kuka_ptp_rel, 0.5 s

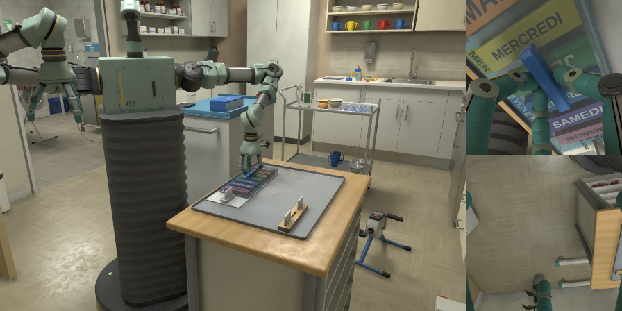R joints 104 53 -71 121 -123 143 107, 374 -254 392, 0 0 -100, 0 100 0, 142, tips 0 -82 147, 71 41 147, -71 41 147. L joints 43 94 -88 136 -143 68 73, 205 417 53, 0 -1 -100, 77 64 -1, 13, tips 0 19 146, 8 -10 144, -8 -10 143. Torso joints 370. Base. Camera 1454 -160 584, -88 35 -31, 37 93 0

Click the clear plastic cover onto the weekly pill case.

L: PTP_REL {A1 0.32, A2 0.46, A3 0.42, A4 0.47, A5 0.52, A6 0.52, A7 -0.49}
L: GRIP(47.4)
L: SET_thumb({thumb_x 0.0, thumb_y 18.2, thumb_z 0.6})
L: SET_index({index_x 17.5, index_y -6.1, index_z 2.8})
L: SET_middle({middle_x -17.3, middle_y -6.1, middle_z 2.7})
